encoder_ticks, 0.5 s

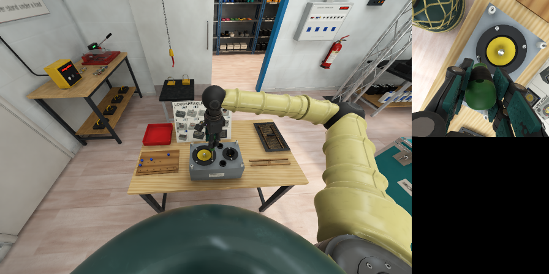R joints 85 42 100 128 -89 -98 -17, 549 -75 316, 0 -1 -100, 98 22 0, 30. Torso joints 788. Base. Head -5 48. Camera 129 -8 815, 67 -6 -74, -9 -100 0
3011,2529,3187,3509,1035,933,1855,30,788,0,0,2048,1991,2595

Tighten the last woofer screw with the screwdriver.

3022,2528,3190,3508,1047,930,1823,0,788,0,0,2048,1992,2595
